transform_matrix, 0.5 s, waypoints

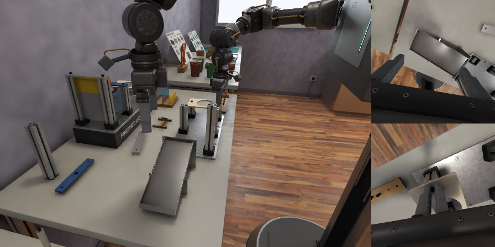R 517 -218 904, 0 0 -100, 13 99 0, 9. L 609 315 1067, -1 0 -100, 30 -95 0, 110. Base. Camera 385 748 1301, 26 -84 -47, -95 -30 1
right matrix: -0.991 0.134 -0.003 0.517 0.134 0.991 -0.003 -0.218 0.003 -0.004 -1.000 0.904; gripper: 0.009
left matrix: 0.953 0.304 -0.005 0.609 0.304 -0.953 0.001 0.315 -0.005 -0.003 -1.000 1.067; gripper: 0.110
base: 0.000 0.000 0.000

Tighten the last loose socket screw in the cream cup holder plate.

right matrix: -0.960 -0.279 -0.003 0.517 -0.279 0.960 -0.001 -0.218 0.003 0.000 -1.000 0.905; gripper: 0.020
left matrix: 0.952 0.305 -0.003 0.609 0.305 -0.952 0.000 0.315 -0.003 -0.001 -1.000 1.067
base: 0.000 0.000 0.001
